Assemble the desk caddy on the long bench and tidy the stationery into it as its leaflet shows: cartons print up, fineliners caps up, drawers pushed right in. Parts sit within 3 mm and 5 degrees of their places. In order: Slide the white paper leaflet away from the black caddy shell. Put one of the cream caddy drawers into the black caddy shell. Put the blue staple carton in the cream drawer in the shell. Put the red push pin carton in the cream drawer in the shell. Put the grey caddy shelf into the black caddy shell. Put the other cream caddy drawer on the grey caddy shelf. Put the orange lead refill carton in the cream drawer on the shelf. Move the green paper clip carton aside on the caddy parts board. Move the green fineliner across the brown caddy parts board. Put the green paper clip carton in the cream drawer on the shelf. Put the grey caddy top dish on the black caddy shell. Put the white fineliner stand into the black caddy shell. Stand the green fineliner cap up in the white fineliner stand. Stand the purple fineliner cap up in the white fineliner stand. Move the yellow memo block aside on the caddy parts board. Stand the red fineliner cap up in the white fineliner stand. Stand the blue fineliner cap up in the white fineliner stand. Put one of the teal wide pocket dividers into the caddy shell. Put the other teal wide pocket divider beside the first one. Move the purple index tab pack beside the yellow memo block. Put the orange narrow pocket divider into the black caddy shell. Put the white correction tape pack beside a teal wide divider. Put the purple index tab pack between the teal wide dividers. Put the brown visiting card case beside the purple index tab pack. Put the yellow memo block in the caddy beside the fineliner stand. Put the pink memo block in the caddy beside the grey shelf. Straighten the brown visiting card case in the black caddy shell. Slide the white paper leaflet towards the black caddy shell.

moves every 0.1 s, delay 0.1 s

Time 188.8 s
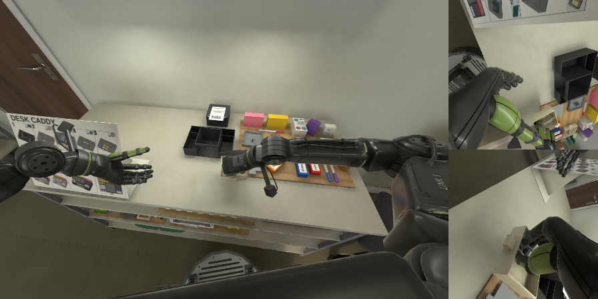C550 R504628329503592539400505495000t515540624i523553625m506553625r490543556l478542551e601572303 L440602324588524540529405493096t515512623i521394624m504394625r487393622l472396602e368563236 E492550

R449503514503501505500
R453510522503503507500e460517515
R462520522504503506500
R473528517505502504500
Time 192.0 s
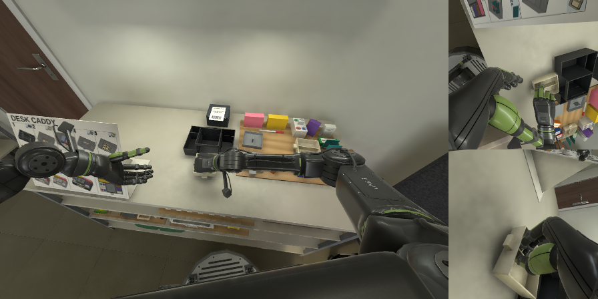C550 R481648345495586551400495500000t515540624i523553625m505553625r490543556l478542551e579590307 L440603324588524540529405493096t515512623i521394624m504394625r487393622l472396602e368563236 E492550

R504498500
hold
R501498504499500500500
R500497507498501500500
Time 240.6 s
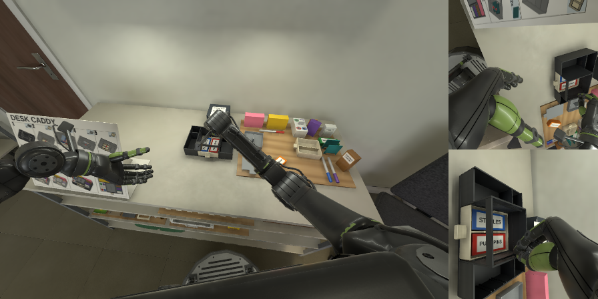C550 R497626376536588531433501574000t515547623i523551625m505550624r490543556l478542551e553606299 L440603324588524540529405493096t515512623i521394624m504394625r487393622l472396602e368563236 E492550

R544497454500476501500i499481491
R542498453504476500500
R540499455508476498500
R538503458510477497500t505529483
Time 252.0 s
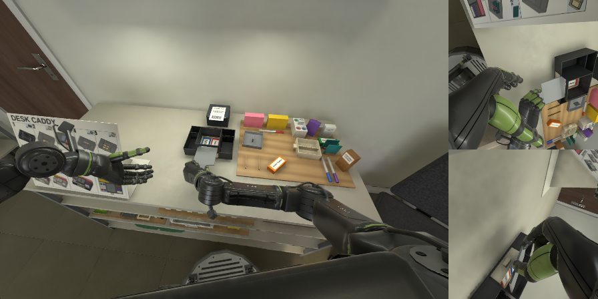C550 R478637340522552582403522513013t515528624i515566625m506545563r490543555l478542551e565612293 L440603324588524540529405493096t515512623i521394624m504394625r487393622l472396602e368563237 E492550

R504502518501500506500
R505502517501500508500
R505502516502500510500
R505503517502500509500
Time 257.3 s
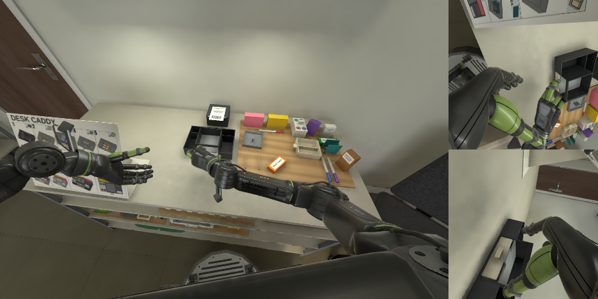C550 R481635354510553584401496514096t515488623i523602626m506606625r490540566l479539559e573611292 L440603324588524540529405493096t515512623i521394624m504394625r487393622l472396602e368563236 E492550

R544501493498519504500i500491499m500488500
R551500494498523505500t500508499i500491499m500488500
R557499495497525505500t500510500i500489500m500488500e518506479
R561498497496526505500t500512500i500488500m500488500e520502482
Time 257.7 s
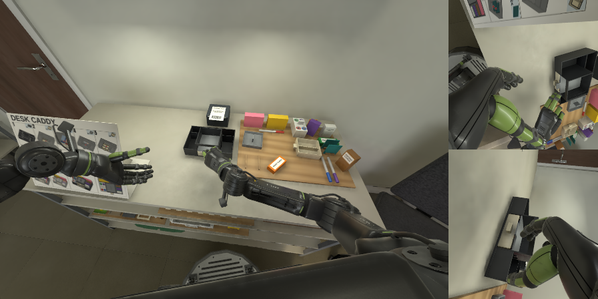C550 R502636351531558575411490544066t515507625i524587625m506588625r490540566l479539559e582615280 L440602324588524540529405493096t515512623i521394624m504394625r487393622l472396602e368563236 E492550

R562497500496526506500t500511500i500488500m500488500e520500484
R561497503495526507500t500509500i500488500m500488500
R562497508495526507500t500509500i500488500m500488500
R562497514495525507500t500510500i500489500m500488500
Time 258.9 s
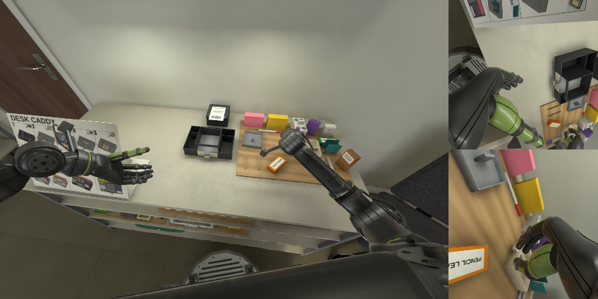C550 R583636368552585503502495600017t515531624i523563625m506563625r490540566l479539560e598606280 L440602324588524540529405493096t515512623i521394624m504394625r487393622l472396602e367563236 E492550

R534500517497513505500
R524498512498509504500
R513498506499505502500
hold
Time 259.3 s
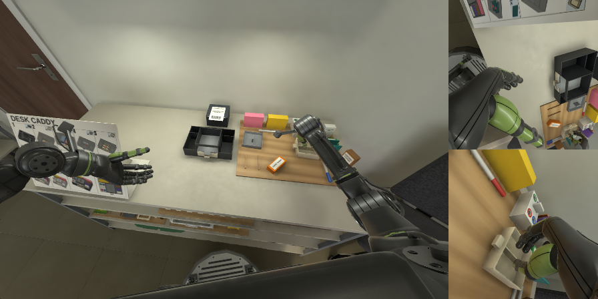C550 R595637375545589491519501598018t515531625i524563626m506563625r490540566l479539560e596604284 L440603324588524540529405493096t515512623i521394624m504394625r487393622l472396602e367563236 E492550

hold
hold
hold
R500500499
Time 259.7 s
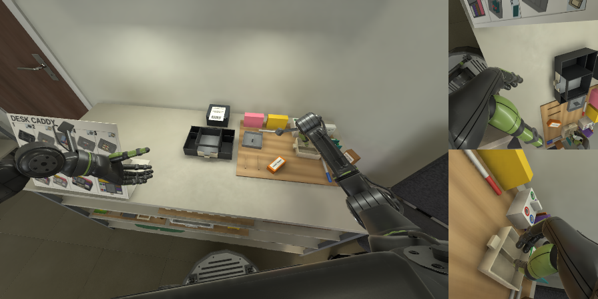C550 R596637375544589490520501598018t515531625i524563626m506563625r490540566l479539560e596603285 L440603324588524540529405493096t515512623i521394624m504394625r487393622l472396602e367563236 E492550

hold
R499500499
hold
hold
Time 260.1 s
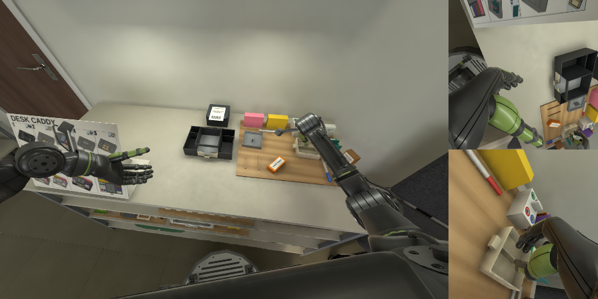C550 R596637375544589490520501598018t515531625i524563626m506563625r490540566l479539560e596604285 L440603324588524540529405493096t515512623i521394624m504394625r487393622l472396602e367563236 E492550

hold
R500505500501500500500
R500513501
R500520500
R500521500
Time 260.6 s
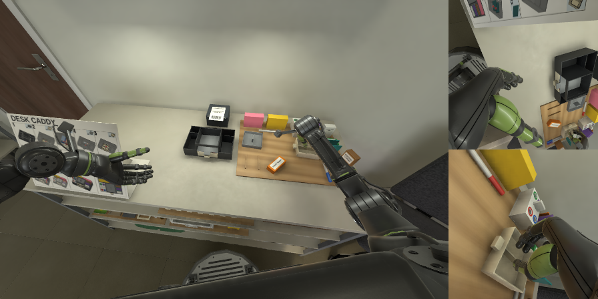C550 R596640376544589491520500598018t515531625i524563626m506563625r490540566l479539560e595604284 L440603324588524540529405493096t515512623i521394624m504394625r487393622l472396602e367563236 E492550

R501514499
hold
R500499499
hold
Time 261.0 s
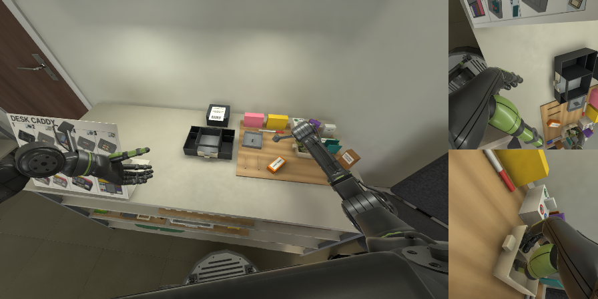C550 R596646376544589491520500598018t515531625i524563626m506563625r490540566l479539560e594606284 L440603324588524540529405493096t515512623i521394624m504394625r487393622l472396602e367563236 E492550

hold
hold
R500498500
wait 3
Rt500506500i500495500m500495500
hold
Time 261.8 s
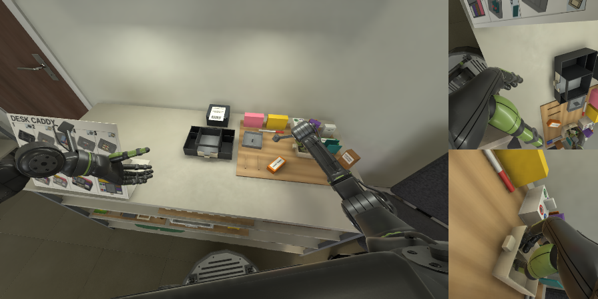C550 R596646376544589491520500598017t515531625i524563626m506563625r490540566l479539560e594606284 L440603324588524540529405493096t515512623i521394624m504394625r487393622l472396602e367563236 E492550

Rt500506500i500494500m500495500
Rt500506500i500494500m500495500
Rt500505500i500494500m500495500
Rt500506500i500494500m500494500
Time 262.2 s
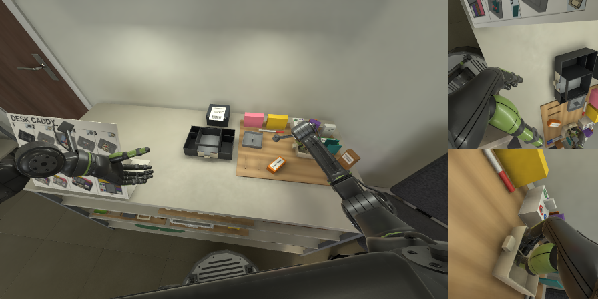C550 R596646376544589491520500598003t515538625i524556626m506556626r490540566l479539560e594606284 L440603324588524540529405493096t515512623i521394624m504394625r487393622l472396602e367563236 E492550

Rt500505498i499497499m500498499
Rt501513495i498494497m499495497r500500498l500500498
Rt502521491i498491496m499492495r500500497l501500497
Rt503522490i498490495m499491494r500500497
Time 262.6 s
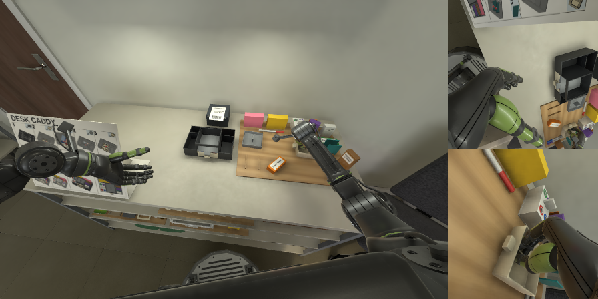C550 R596646376544589491520500598000t515540625i523554626m506554625r490540565l479539559e594606284 L440603324588524540529405493096t515512623i521394624m504394625r487393622l472396602e367563236 E492550

R500493499t503522491i498489496m500490495r500500497l501501497
R500483498r500500497
R500475498i497489496r500500497l500500498
R501471498m498489494r500500497l500500498
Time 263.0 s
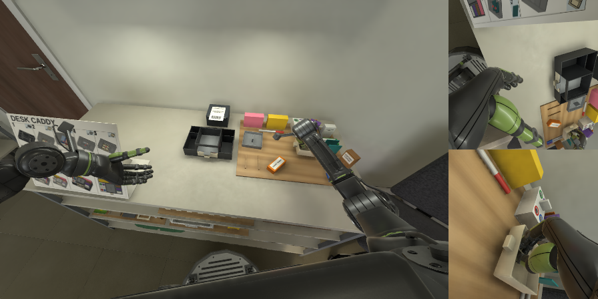C550 R596640375544589491520500598000t515541624i525553626m508555625r490540561l479540555e595605284 L440603324588524540529405493096t515512623i521394624m504394625r487393622l472396602e367563236 E492550

R501478498
R501490498r500501497l500501498
hold
hold
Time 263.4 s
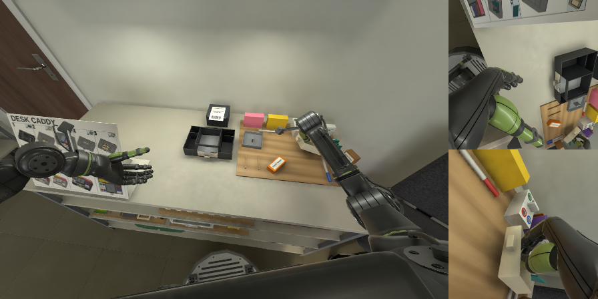C550 R596635375544589491520500598000t515542624i524553626m506553624r490541558l479541553e596603285 L440603324588524540529405493096t515512623i521394624m504394625r487393622l472396602e367563236 E492550

Rt503519492i497489495m499491496r500501498l500501498
R500501500t503516494i497491496m500493497
R500506500t503513495i498492497m500494498
R500510500t503511496i498493497m500495498r499502499
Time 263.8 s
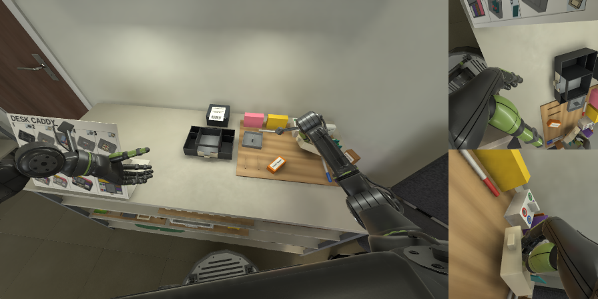C550 R596635375544589491520500598000t515543624i523554626m506553625r490542556l478542551e596603285 L440603324588524540529405493096t515512623i521394624m504394625r487393622l472396602e367563236 E492550

R500511500t502510496i499493497m499496498
R500511500t501510496
R500512499t501508497m500499499
R500512499t500506498i498494498m500501501r500500501
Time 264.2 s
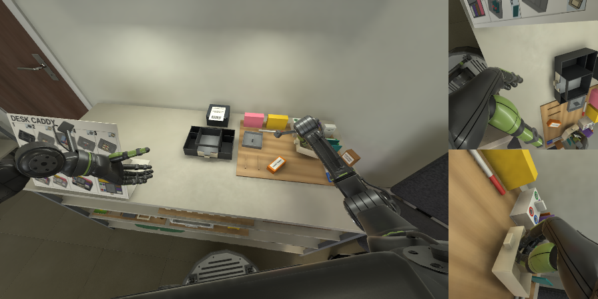C550 R596640376545589491520500598000t515541624i524555626m506552624r490543556l478542551e595605284 L440603324588524540529405493096t515512623i521394624m504394625r487393622l472396602e367563236 E492550

R500511498l500500501
R500508498
Ri499494498r500499501l501499501
Rt500509497
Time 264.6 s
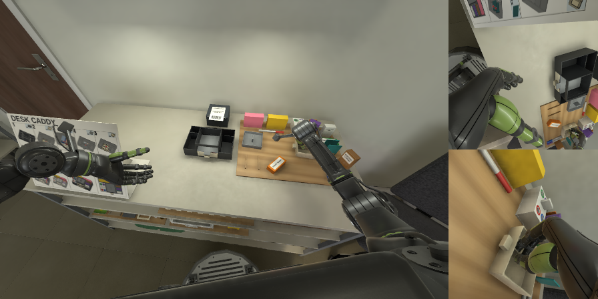C550 R596644376545589491520500598000t515540625i523554626m506552624r490543557l478542552e594606284 L440603324588524540529405493096t515512623i521394624m504394625r487393622l472396602e368563236 E492550

hold
Rt500510497i499494498r500501499l500501500
Rt500505499i499497499m500500501
Rt501500500i499500500m500499500r500499500l500499500
Rt500498500i500502500m500502500r500499500l500499500
Rt500496500i500505500m500505500
Rt500490499i501512500m500513501r500500502l501500502
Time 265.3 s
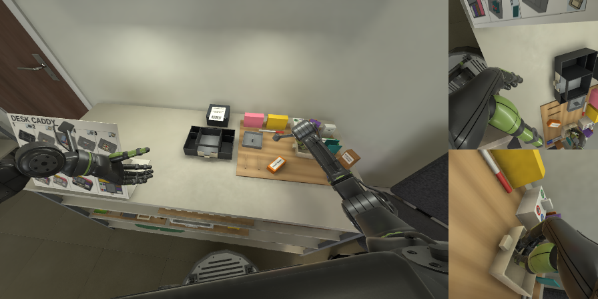C550 R596644376545589491520500598000t516538625i524555626m505552623r490542557l478541552e594606284 L440603324588524540529405493096t515512623i521394624m504394625r487393622l472396602e368563236 E492550

R500501499500500500500i500509500m500515502r500498503l501499504
Rm501509501r500499506l500499503
Ri500500499m501502500r500500504l501498503
Rt499500500m501498500r500500504l501499503
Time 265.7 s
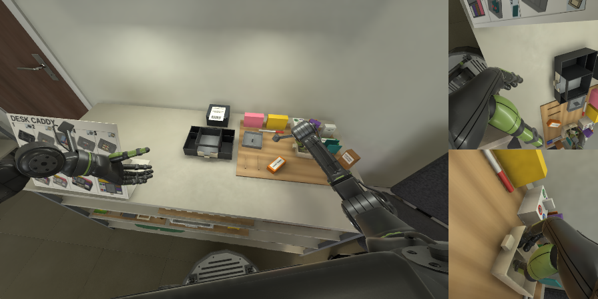C550 R596645376545589491520500598021t516529624i524565626m506566625r490540562l478539556e594606283 L440603324588524540529405493096t515512623i521394624m504394625r487393622l472396602e367563236 E492550

hold
R500496499r500500502
R500490500r500500502l500500501
R500483500l500500501
R500476500l500500501
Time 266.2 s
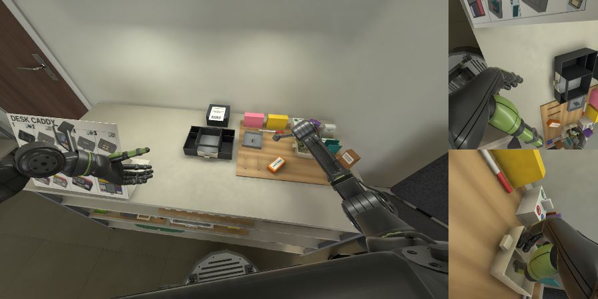C550 R596643376545589491520500598020t515529624i524564625m507564625r490540565l479539558e595605284 L440603324588524540529405493096t515512623i521394624m504394625r487393622l472396602e367563236 E492550

R500479499
R500489499
hold
hold
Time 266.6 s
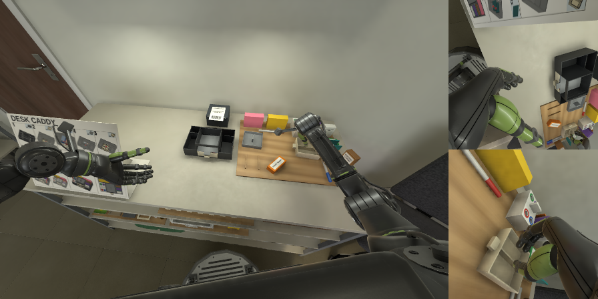C550 R596636376545589491520500598020t515529624i524564625m507564625r490540566l479539559e595604285 L440603324588524540529405493096t515512623i521394624m504394625r487393622l472396602e367563236 E492550

hold
R500512499500501500500t501502500m500499500
R500524499500502500500t501509498i499497500m499496499r500500498l500501499
R500525499t501503499i499499500m500498499r500500499l500501500e496504499
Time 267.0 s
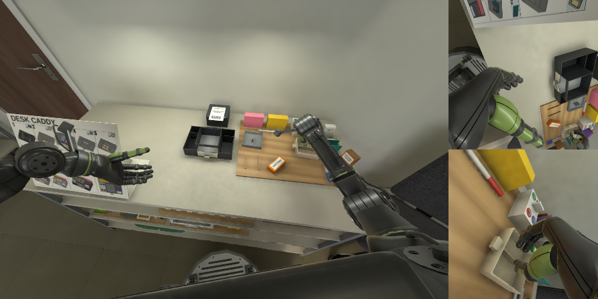C550 R596640376545589490521500598019t515530624i524564625m507564625r490540566l479539559e595605285 L440603324588524540529405493096t515512623i521394624m504394625r487393622l472396602e367563236 E492550

R501518499500501500500t501509498i499496499m500496499r500500498l500501499
R501509499t499495502i500501501m500502501r500500501l500500501
R500503499t499495502i501501501
Ri501503501
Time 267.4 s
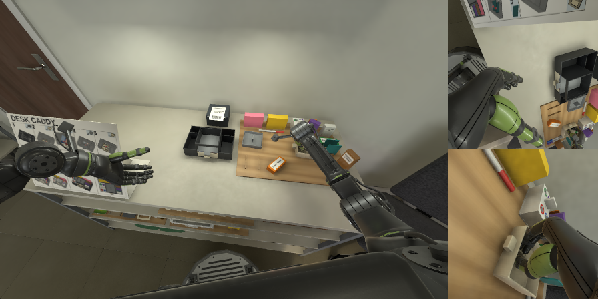C550 R596647376545589490523500597012t515535624i523561625m506562625r490540565l478539559e593606284 L440603324588524540529405493096t515512623i521394624m504394625r487393622l472396602e367563236 E492550

hold
Rt500506500i501497501m500495500
hold
Rt500507500i500496500m500495500
Rt500506500i500493500m500495500
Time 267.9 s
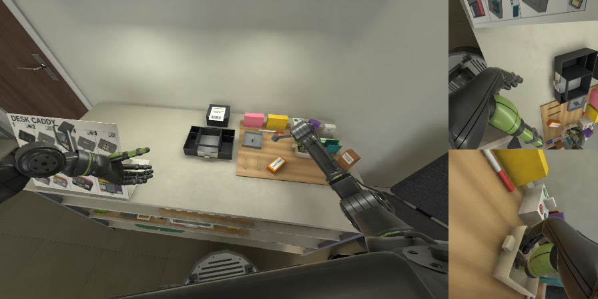C550 R596646376545589490523500597010t515535625i524559626m506560625r490540566l478539559e593606285 L440603324588524540529405493096t515512623i521394624m504394625r487393622l472396602e368563236 E492550

Rt500504500m500495500
Rt500500499i500494500m500495500
Rt500504499i500497499m500499500
Rt501512496i499495498m500497498r500500499l501500499
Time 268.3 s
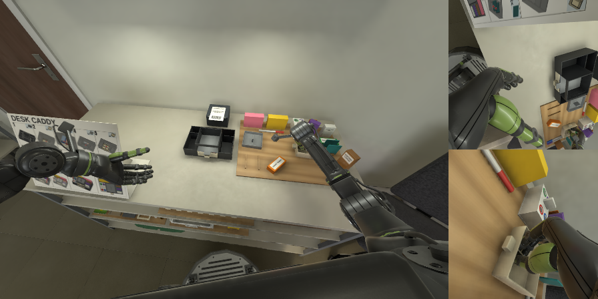C550 R596646376545589490523500597001t515537625i524553626m506554626r490540566l478539559e593606285 L440603324588524540529405493096t515512623i521394624m504394625r487393622l472396602e368563236 E492550

Rt502521493i498492496m500494496r500500497l501500497
Rt503526490i497490495m499492495
R500499499t503524490r500500497
R501490499r500500497l501500498
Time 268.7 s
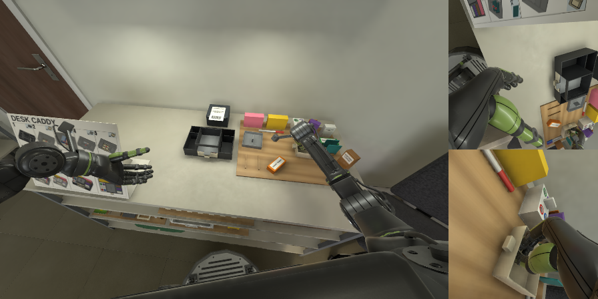C550 R596646376544589490523500597000t515540625i524552625m506553624r490540563l479539557e593606284 L440603324588524540529405493096t515512623i521394624m504394625r487393622l472396602e368563236 E492550

R502479500t503519492i498490496m500493496l501500498
R502471499t502515495i499491497m500494497r500500497l500500498
R501472496r500500497l500500498
R501481497t502517493i498490496m499492496l500500498
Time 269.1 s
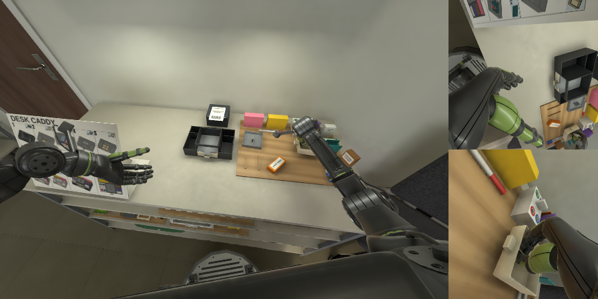C550 R596639376544589490523500597000t515541624i524553626m506554625r490540560l479539555e595604285 L440603324588524540529405493096t515512623i521394624m504394625r487393622l472396602e367563236 E492550

Rt503520492m499491496r500501498l500501498
Rt503522491i497490496m499490495
Rr499501498l500501499
R498496499r499501499l500501499
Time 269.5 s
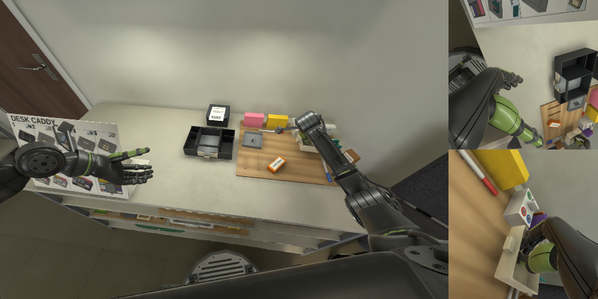C550 R596635375544589490523500597000t514540625i524552625m505554625r491541558l479540552e596603286 L440603324588524540529405493096t515512623i521394624m504394625r487393622l472396602e367563236 E492550

R493480497500497500500i497489495
R486463494500494501500
R473457489500488501500r500502499l500501499
R459461485499483501500
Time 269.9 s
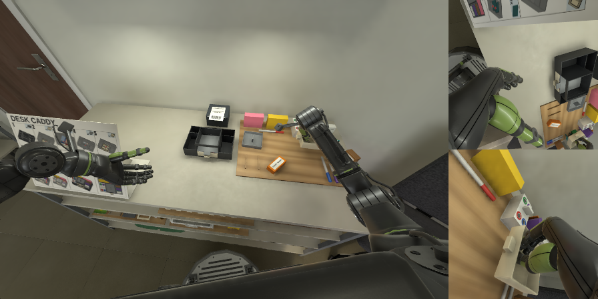C550 R591625374544589493516500599000t514540625i524552625m505554625r490542557l478541551e597601286 L440603324588524540529405493096t515512623i521394624m504394625r487393622l472396602e367563236 E492550

R448474480499479501500
R440488476499476501500
R438496474499474502500e497507497
R439498475499474502500
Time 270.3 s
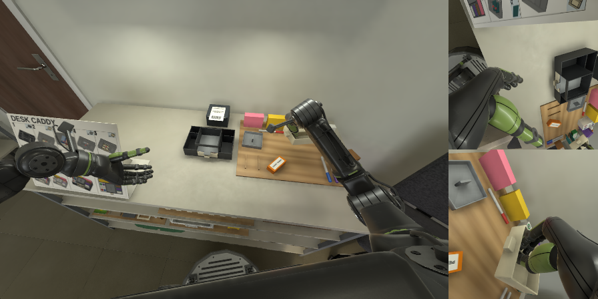C550 R571615367544590505487501599000t514540625i524552625m505554625r490543556l478542551e596602286 L440603324588524540529405493096t515512623i521394624m504394625r487393622l472396602e367563236 E492550

R440501476500474502500
R438503477500474502500
R437503478500474501500
R436502479501474502500
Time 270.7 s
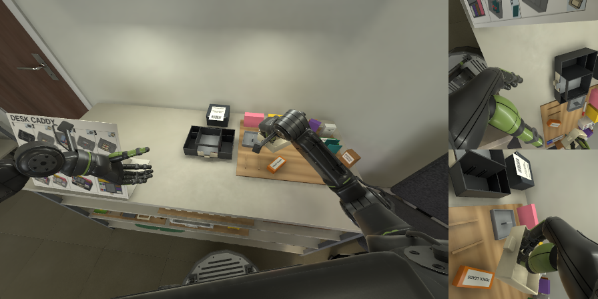C550 R540616356535591523445500584000t514540625i524552625m505554625r490543556l478542551e590606287 L440602324588524540529405493096t515512623i521394624m504394625r487393622l472396602e367563236 E492550

R439501479501475502500
R439499478501474502500
R440497479502474502500
R439497478502474503500
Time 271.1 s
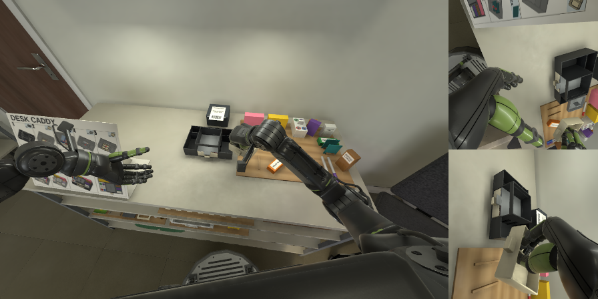C550 R516616349524591535420498560000t514540625i524552625m505554625r490543556l478542551e583608290 L440602324588524540529405493096t515512623i521394624m504394625r487393622l472396602e368563236 E492550

R440498478502475503500
R443502480502476502500
R455518486501480502500
R469534493500486502500
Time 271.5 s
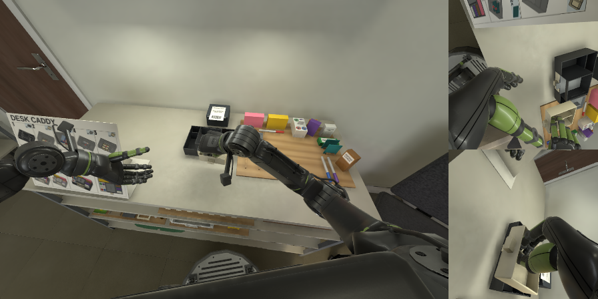C550 R486617340505590544403494522000t514540625i524552625m505554625r490543556l478542551e570610294 L440602324588524540529405493096t515512623i521394624m504394625r487393622l472396602e368563236 E492550

R486536503498492502500
R499528510497497502500
R504515509
R503505503
